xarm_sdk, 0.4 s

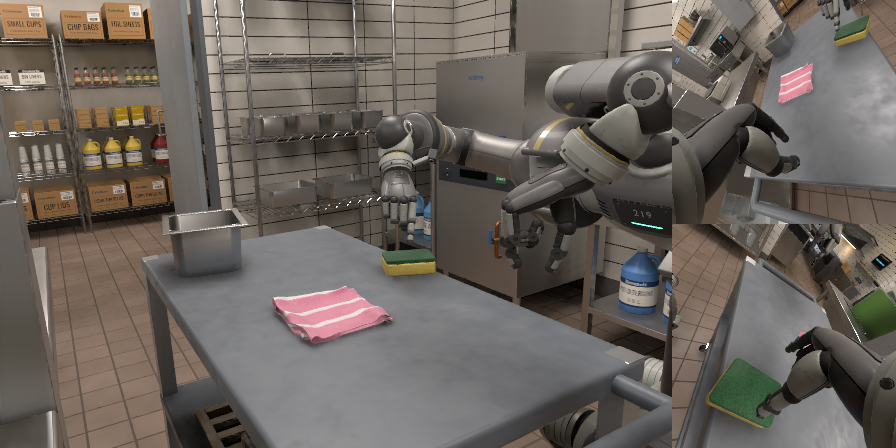R 498 -328 944, 1 0 -100, 49 87 1, 55, tips 13 -7 104, 13 85 105, 5 36 62, -8 34 55, -18 33 50. L 620 70 1014, 0 0 -100, -50 87 0, 12, tips 13 -22 104, 13 -57 105, 5 -37 62, -8 -34 55, -17 -32 50. Camera 1069 449 1201, -46 -85 -24, -87 48 -4
right.set_servo_cartesian([498.5, -327.7, 943.9, 179.7, 0.2, 150.6])
right.set_gripper_position(578)
right.move_thumb(12.8, -6.5, 104.4)
right.move_index(12.6, 85.3, 105.0)
right.move_middle(5.0, 36.5, 62.4)
right.move_ring(-8.0, 34.3, 55.1)
right.move_little(-18.3, 32.5, 50.0)
left.set_servo_cartesian([620.0, 69.9, 1013.6, -179.9, -0.2, -150.1])
left.set_gripper_position(132)
left.move_thumb(12.6, -21.8, 104.5)
left.move_index(12.8, -57.1, 105.3)
left.move_middle(5.1, -36.7, 62.3)
left.move_ring(-7.9, -33.5, 55.3)
left.move_little(-17.5, -32.4, 49.7)

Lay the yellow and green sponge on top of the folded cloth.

right.set_servo_cartesian([482.8, -341.5, 943.8, 180.1, 0.0, 155.6])
right.set_gripper_position(580)
right.move_thumb(12.7, -6.1, 104.8)
right.move_index(12.6, 85.5, 105.3)
right.move_middle(5.5, 36.5, 62.7)
right.move_ring(-8.0, 34.3, 55.2)
right.move_little(-18.2, 32.5, 49.9)
left.set_servo_cartesian([620.0, 70.0, 1013.9, -179.9, -0.2, -150.1])
left.set_gripper_position(134)
left.move_thumb(12.6, -21.5, 104.2)
left.move_index(12.8, -56.8, 105.3)
left.move_middle(5.1, -36.8, 62.9)
left.move_ring(-8.0, -33.5, 55.2)
left.move_little(-17.3, -32.4, 49.7)
